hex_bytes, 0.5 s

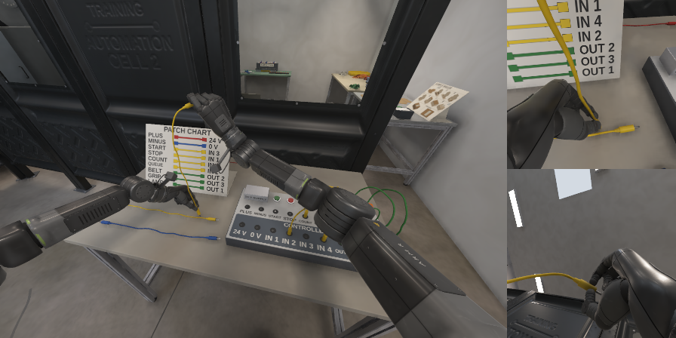R -179 143 510, -71 -29 65, -11 -86 -50, 1, tips 18 34 106, 19 55 108, 7 45 63, -10 43 56, -22 42 51. L -230 527 443, 53 84 -13, 1 -16 -99, 0, tips 15 -39 125, 17 -55 127, 7 -45 63, -10 -43 56, -22 -42 51. Base. Head 0 34. Camera 1384, 0 61 79, 100 0 0

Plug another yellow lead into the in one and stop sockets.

4559C662776F92A7B1FFF800800800800800800800800800800800800800800800BCA9656AE77E7709FDFFF800800800800800800800800800800800800800800800800800800800800
